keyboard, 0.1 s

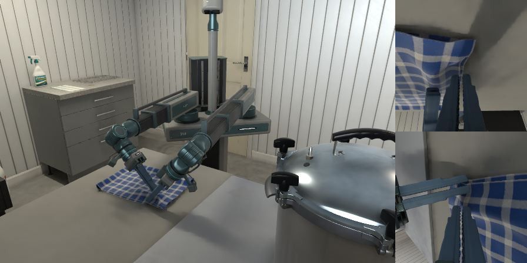R -168 549 887, 60 70 -39, -54 71 45, 3. L -172 566 845, -62 77 15, -23 0 -97, 5. Camera 597, 0 35 94, 100 1 0

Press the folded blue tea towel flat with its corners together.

R> f2 z4 L> f3 l1 z3
